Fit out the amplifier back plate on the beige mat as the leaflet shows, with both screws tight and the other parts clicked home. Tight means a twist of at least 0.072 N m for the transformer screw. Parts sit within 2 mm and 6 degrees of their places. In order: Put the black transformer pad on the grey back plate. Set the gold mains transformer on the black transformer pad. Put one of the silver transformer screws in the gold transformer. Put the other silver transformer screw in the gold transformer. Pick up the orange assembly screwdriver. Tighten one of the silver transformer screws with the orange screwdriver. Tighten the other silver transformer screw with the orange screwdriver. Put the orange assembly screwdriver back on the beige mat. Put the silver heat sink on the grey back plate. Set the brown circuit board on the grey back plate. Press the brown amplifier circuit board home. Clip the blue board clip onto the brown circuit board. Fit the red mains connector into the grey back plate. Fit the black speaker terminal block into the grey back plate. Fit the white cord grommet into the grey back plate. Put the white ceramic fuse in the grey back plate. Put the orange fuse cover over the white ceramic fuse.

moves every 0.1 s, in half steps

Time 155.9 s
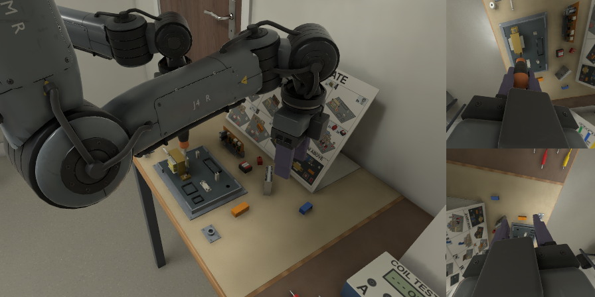C539 R531602361501600499440500420052e464550312 L478610406499600504599500516028e392551425

L500508500500534500500
L500508500500534500500
L498506501499536498500
L498506501499536498500
L499506498502534499500
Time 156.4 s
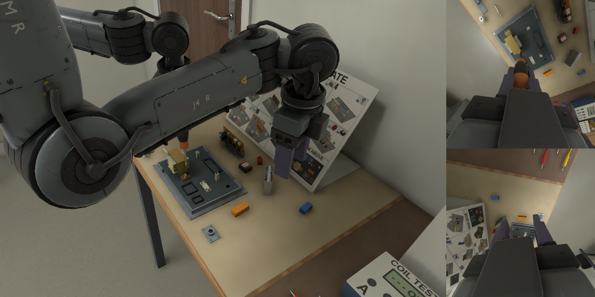C539 R531602361501600499440500420052e464550312 L478610405500600504598501483028e390551424

L499508498502534499500
L500506503499536498500
L500506503499536498500
L497508500500534497500
L497508500500534497500
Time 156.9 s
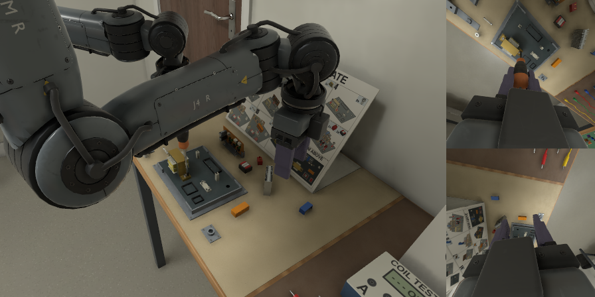C539 R531602361501600499440500420052e464550312 L477610405501600503587500452028e387551423

L500506497502536499500
L500506500500536500500
L498506501499534498500
L497506500500534497500
L500508500499536498500
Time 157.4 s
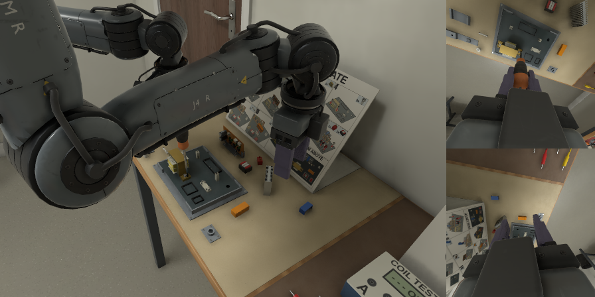C539 R531602361501600499440500420052e464550312 L477610405502600502566500425028e386551422

L500508500499536498500
L499506498500534500500
L499506496500534500500
L497506500497536500500
L497506500497536500500
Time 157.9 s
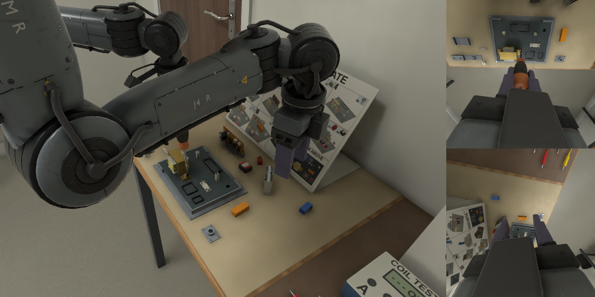C539 R531602361501600500440500420052e464550312 L476610405503600501538500408028e385551421

R499500498 L497508497497534500500
L497508497497536500500
L497508497497536500500
L497508497497534500500
L496506495497532500500
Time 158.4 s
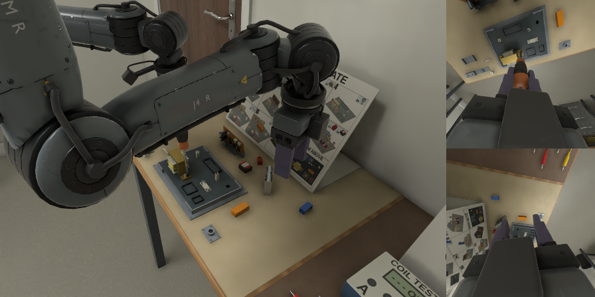C539 R531602361501600500440500420052e464550311 L476610405503600501509501400028e385551420

L497508497496524501500
L497508497496518501500
L497508497496514501500
L496508495497512500500
L496508495498512501500
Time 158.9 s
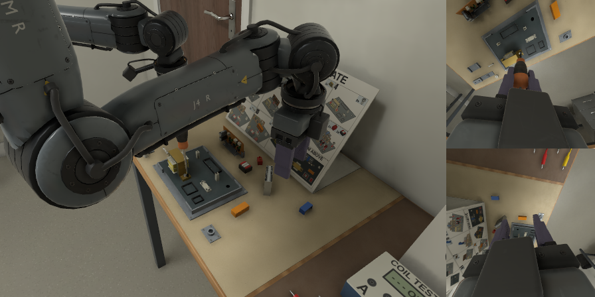C539 R531602361501600500440500420052e464550311 L476610405504600501491501400028e384551419

L499508498497512503500
L499508498497512503500
L496508498497512500500
L496508498497512500500
L496508495498512501500
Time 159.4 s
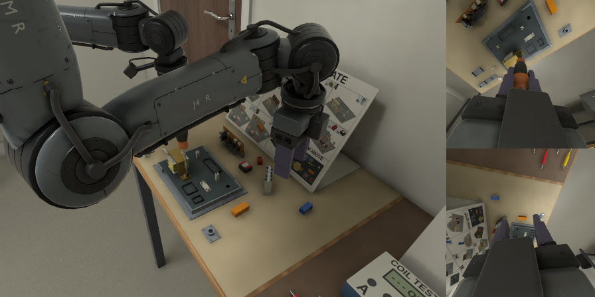C539 R531602361501600500440500420052e464550311 L476610406504600500481501402028e385551419

L497508500497512503500
L499500498500498500500
hold
hold
hold
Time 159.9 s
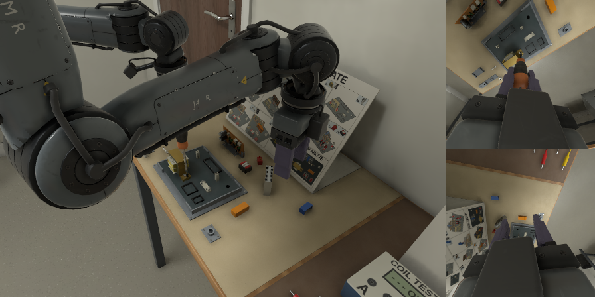C539 R531602361501600499440500420052e464550311 L476610405503600500480501402028e385551419

hold
L500496500
L500492500
L500486500
L498484501
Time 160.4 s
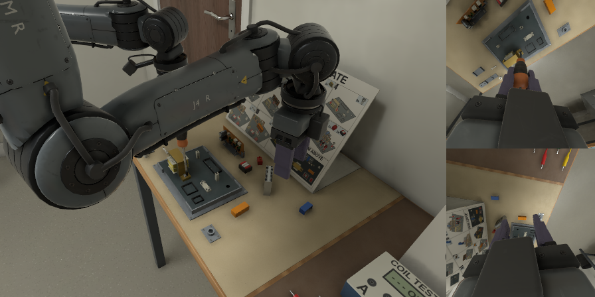C539 R531602361501600499440500420052e464550311 L476608405503600500480501402028e385551418

L500488503501500504500
L503494503502492509500
L505498503501460507500
L504500502500426503500
L498500501500410500500
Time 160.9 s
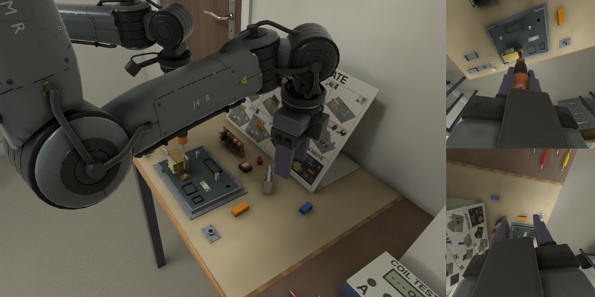C539 R531602361501600499440500420052e464550311 L476607406498600501519501402028e387551418

L497498500502408499500
L498500501500408500500
L500500500500408500500
L500500500500408500500
L498500501500408500500
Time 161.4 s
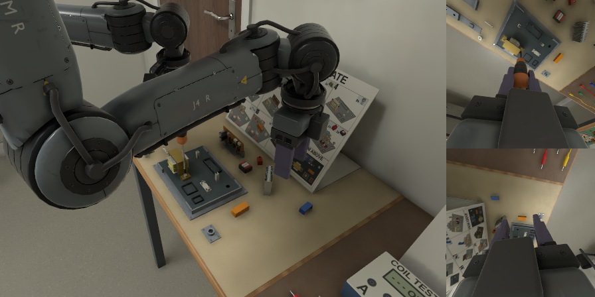C539 R531602361501600499440500420052e464550311 L477607407499600499589501454028e387551421

L498500501500408500500
L498498501500408500500
L500498500500408500500
L500500497501408502500
L500500497501408502500
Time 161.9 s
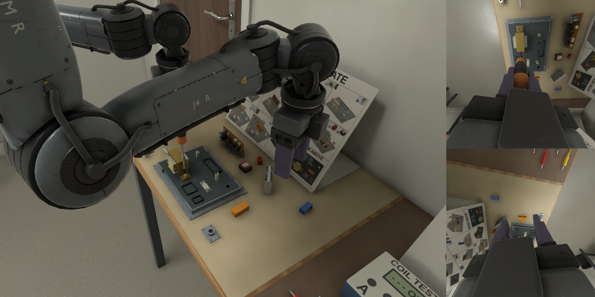C539 R531602361501600499440500420052e464550311 L476606407499600499591501541028e389551423

L500500500500408500500
L500500500500408500500
L499500498500414500500
L500500500500448500500
L500500500500484500500
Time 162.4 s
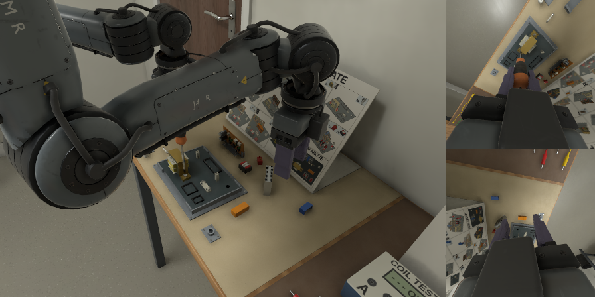C539 R531602361501600499440500420052e464550311 L476607407500600498545502589028e393551424

L500500500
hold
hold
L500506500500506500500
L500512500500512500500
L500516500500512500500
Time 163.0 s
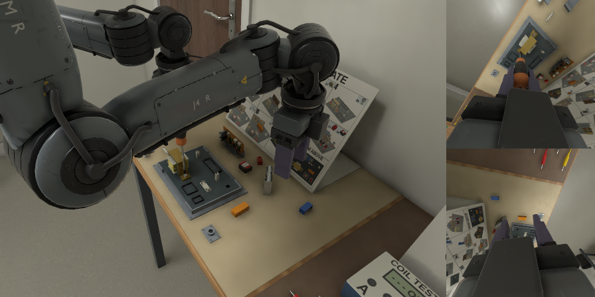C539 R531602361501600499440500420052e464550311 L476608407500600498549501587028e393551423

L500516500500508500500
L500514500
L498512501500502500500
L498510501500506500500
L498508501500510500500
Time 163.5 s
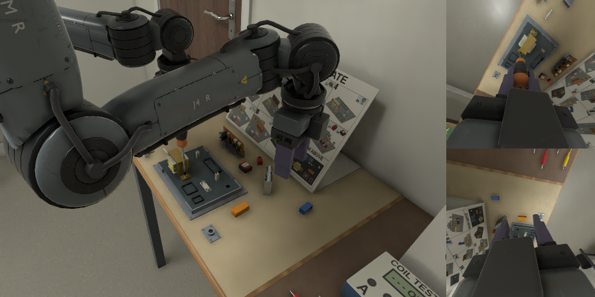C539 R531602361501600499440500420052e464550312 L477609407500600498553502584028e393551422

L498506501500516500500
L496506498502526499500
L497506500502548499500
L498506501500568500500
L498506501500574500500
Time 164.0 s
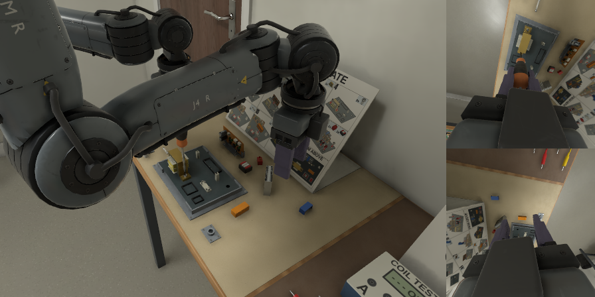C539 R531602361501600499440500420052e464550311 L477609407499600498580502559028e391551421

L497508500502576499500
L497508500502578499500
L500506503500578500500
L501506502500578500500
L500508500502578499500
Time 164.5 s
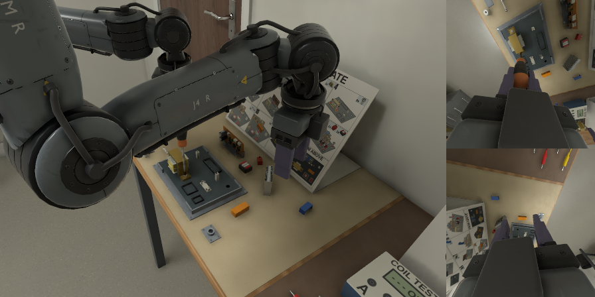C539 R531602361501600499440500420052e464550311 L477609407498600499599502490028e388551420

L500508500502576499500
L498506501500576497500
L498506501500578497500
L502506499502578499500
L503506500500578500500
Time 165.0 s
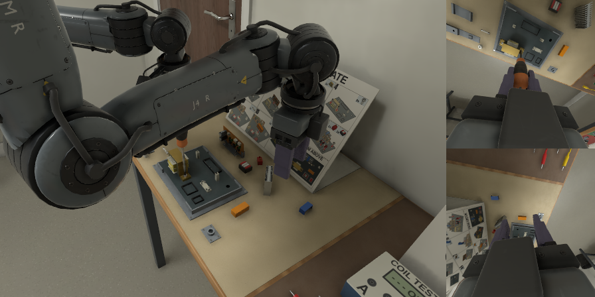C539 R531602361501600499440500420052e464550311 L477609406498600500567501426028e387551419

L500506500500578497500
L500508500500576497500
L500508500500576497500
L500506500500578497500
L499506498500578497500
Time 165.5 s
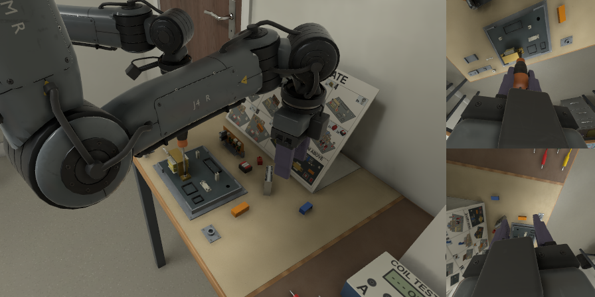C539 R531602361501600499440500420052e464550311 L476609406498600501499501400028e387551418

L499506498500578497500
L501506502499578498500
L502506496502576499500
L499506498500576497500
L500508500499578498500
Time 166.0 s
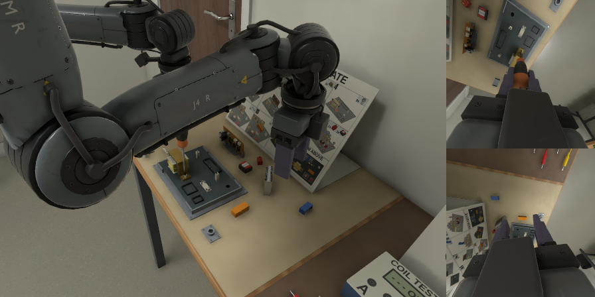C539 R531602361501600499440500420052e464550311 L476609406500600501432501427028e389551416

L500506500499578498500
L497506497500578497500
L497506497500576497500
L500506500499578498500
L500508497500572500500
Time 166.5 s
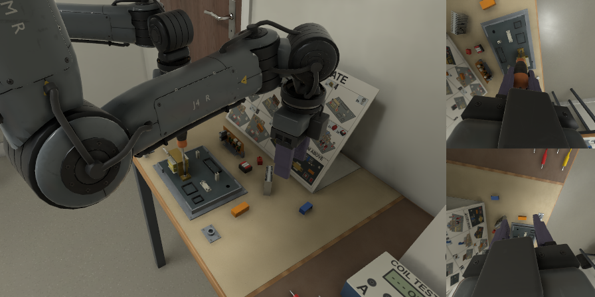C539 R531602361501600499440500420052e464550311 L475609407501600501400501491028e392551415

L500508497500544500500
L499508498499516498500
L497508500
hold
L499506498499498498500
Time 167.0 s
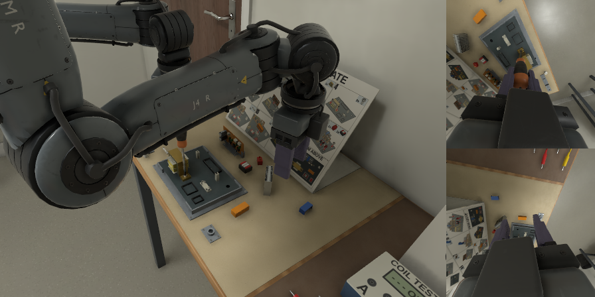C539 R531602361501600499440500420052e464550311 L475609407501600501401501512028e394551415

L497502500499492498500
L498496501499484498500
L501492502498482501500
L503492500498476501500
L502494499500446500500
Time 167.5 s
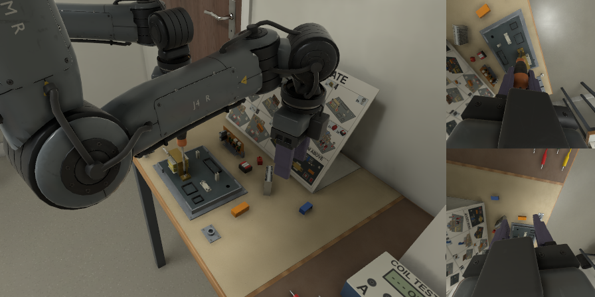C539 R531602361501600499440500420052e464550311 L475608407501600500400501496028e392551413

L499498498502414499500
L500500500500400500500
L501500502500400500500
L500498500500400500500
L498498501500398500500
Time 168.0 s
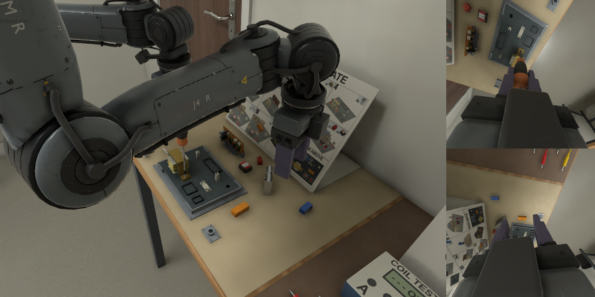C539 R531602361501600499440500420052e464550311 L476608406500600501442501418028e388551416

L500500500500398500500
L500500500500400500500
L501500502500400500500
L500500500500398500500
L500500500500398500500
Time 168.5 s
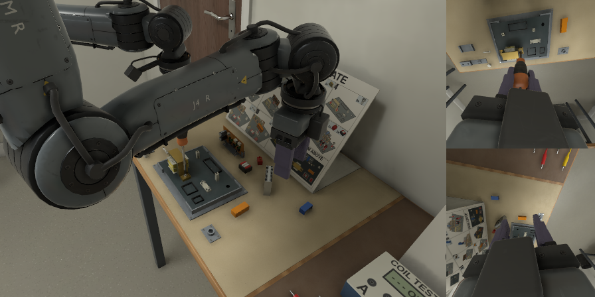C539 R531602361501600499440500420052e464550311 L476608406499600501537501407028e386551419

L500498503500400500500
L498498501500398500500
L500500500500398500500
L500500500500400500500
L498500501500398500500
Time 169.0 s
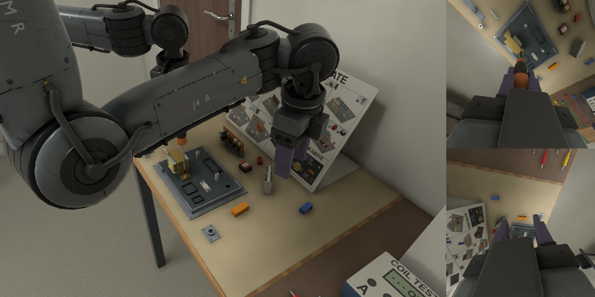C539 R531602361501600499440500420052e464550311 L477607407499600499598501479028e387551421

L498500501498398501500
L500500500498400501500
L502500496501400502500
L500500497501398502500
L500500500500398500500
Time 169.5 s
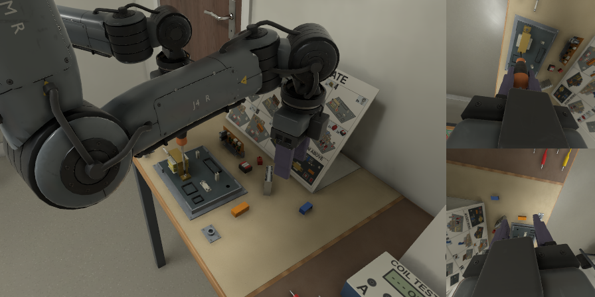C539 R531602361501600499440500420052e464550311 L476607407500600498578502563028e392551423

L499500498500400500500
L500498497501398502500
L502500499501406502500
L500500500500442500500
hold
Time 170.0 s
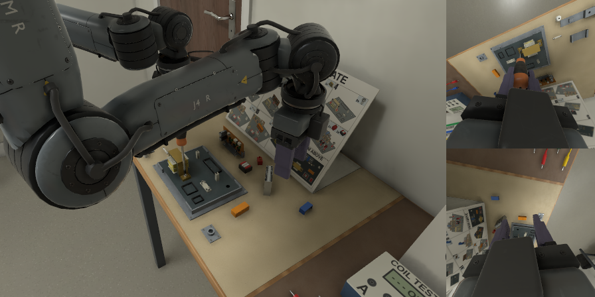C539 R531602361501600499440500420052e464550311 L476608407501600498495502600028e397550424

hold
hold
L501500502
L501506502
L502510499
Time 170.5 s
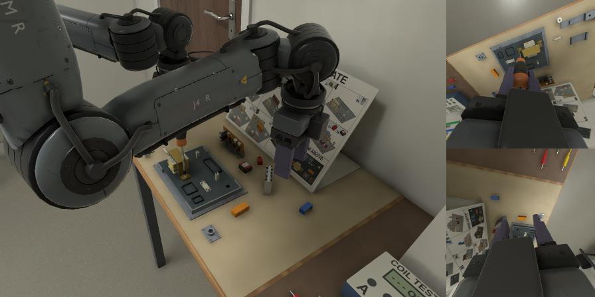C539 R531602361501600499440500420052e464550311 L476608407501600498494502600028e397550423

L500512497
L499514498
L498514501497504500500
L497510500499508498500
L494506500500520500500
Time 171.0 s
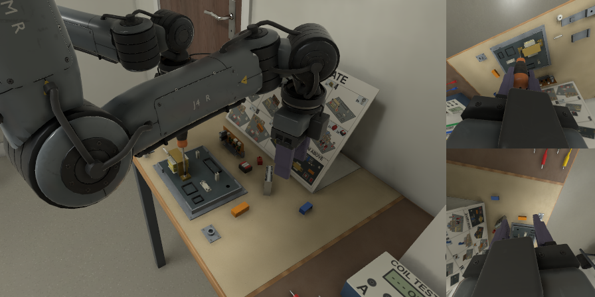C539 R531602361501600499440500420052e464550312 L476609407501600498499502600028e397550421

L494506500500534500500
L494506500500558500500
L497506500501578502500
L497506500501586502500
L498508501501588502500
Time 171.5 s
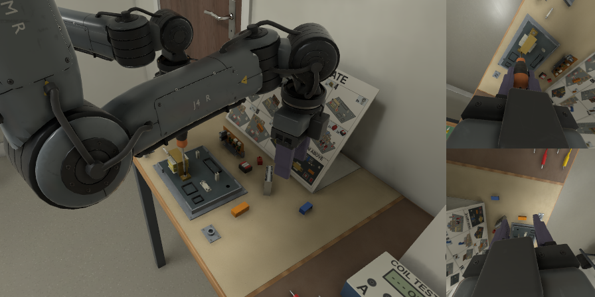C539 R531602361501600499440500420052e464550311 L477609407500600497560502580028e393551421

L497508503500588500500
L498508504500590500500
L497508503502588499500
L498508501502588499500
L498506501503588497500
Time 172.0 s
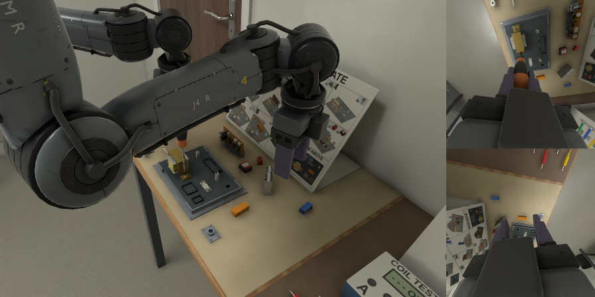C539 R531602361501600499440500420052e464550311 L477609407498600497599502517028e389551420

L498506501503588497500
L503508503502588499500
L501508502503588497500
L500506503502590496500
L501506502500590497500
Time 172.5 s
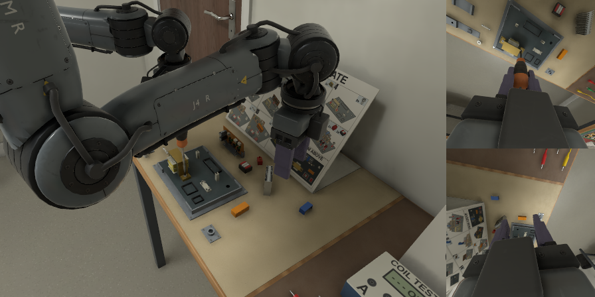C539 R531602361501600499440500420052e464550311 L476609406498600499578501438028e387551419

L504506499502588499500
L503506500500588497500
L501508502499588496500
L500506500499588496500
L500506497502588496500
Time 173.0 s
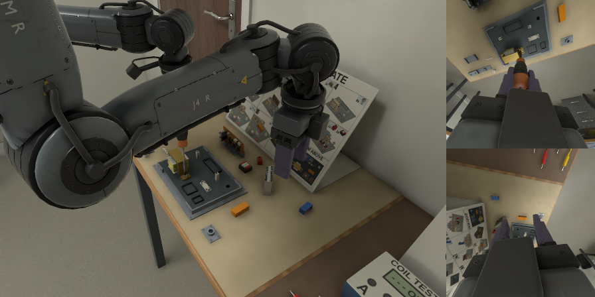C539 R531602361501600499440500420052e464550311 L476609406498600500506501400028e387551418

L499506496502588496500
L503506500499588498500
L502506499499590498500
L499508498499588496500
L497508497499588496500
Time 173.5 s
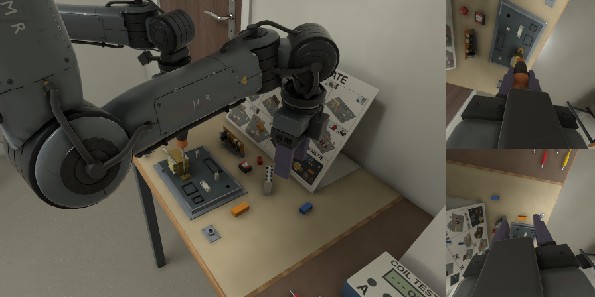C539 R531602361501600499440500420052e464550311 L475609406500600501424501435028e389551416

L502506496499588498500
L500506497499588498500
L500506497499590498500
L500506497499582498500
L499506498499550498500
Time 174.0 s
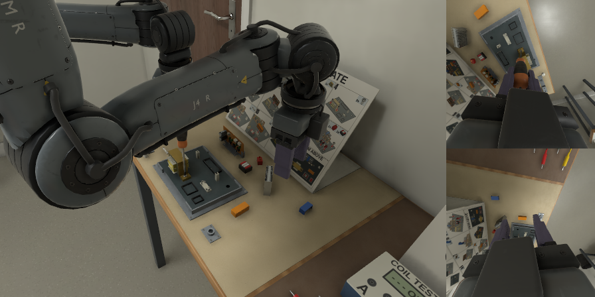C539 R531602361501600499440500420052e464550311 L476609407500600501400500507028e394551415

L497506500497518497500
hold
hold
L502500496500492500500
L500496497499486498500
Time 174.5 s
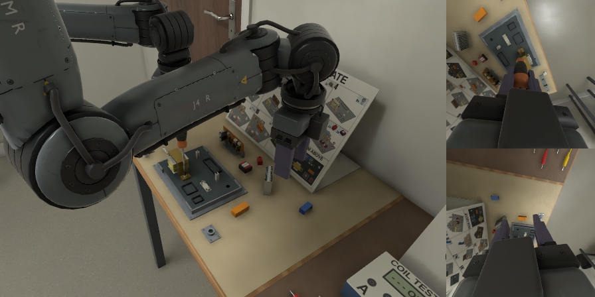C539 R531602361501600499440500420052e464550311 L475609406501600502400501507028e393551415

L502492499499484498500
L502490499497476500500
L502494499500446500500
L500498500500414500500
L500500503500400500500
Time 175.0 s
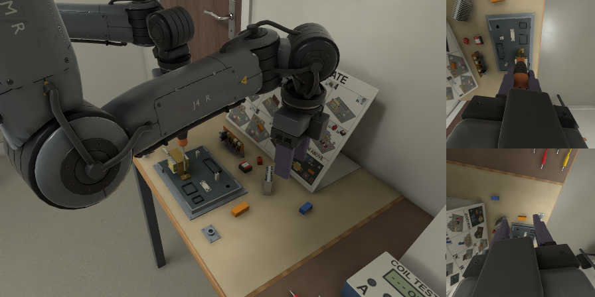C539 R531602361501600499440500420052e464550311 L476608406501600501410501456028e391551414

L501500502500398500500
L500500500500398500500
L498500501500398500500
L498500501500398500500
L498502501500400500500
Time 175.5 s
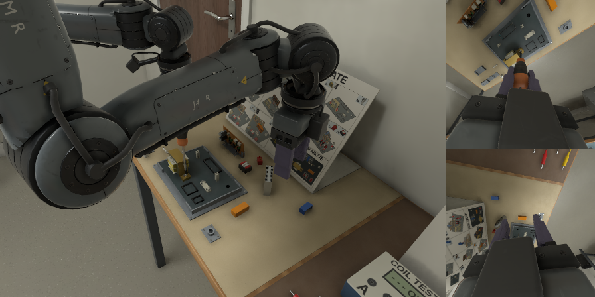C539 R531602361501600499440500420052e464550311 L476608406500600501479501402028e387551417

L500502500500400500500
L500500500500400500500
L498498501500398500500
L498498501500398500500
L500498500500398500500
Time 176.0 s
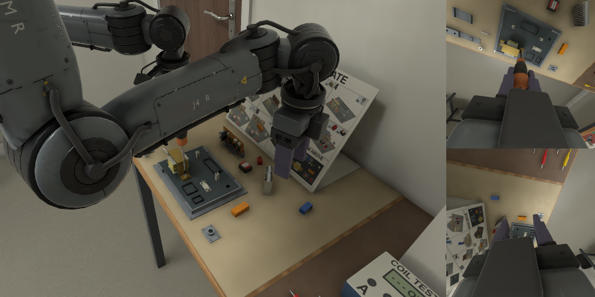C539 R531602361501600499440500420052e464550311 L476608406499600500576501435028e386551420

L500498500500400500500
L498500501498400501500
L498500501498398501500
L502500499501398502500
L502500499501400502500
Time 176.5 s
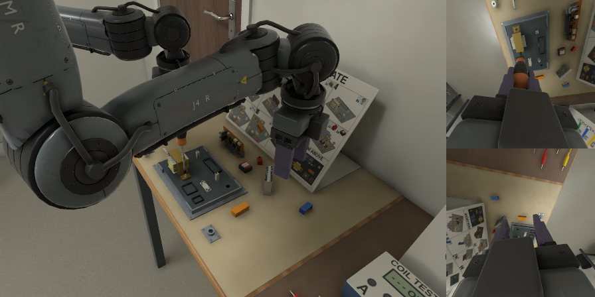C539 R531602361501600499440500420052e464550311 L477608407499600498596502528028e389551422

L500500500500398500500
L497500500500398500500
L500500497501400502500
L502500499501398502500
L500500500500398500500
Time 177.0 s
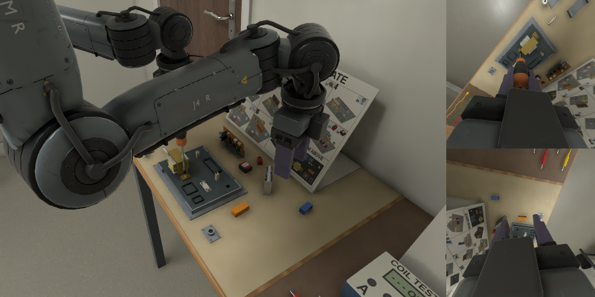C539 R531602361501600499440500420052e464550311 L476608407501600498529502596028e395551423

L500500500500406500500
L500500500500442500500
hold
hold
hold
hold
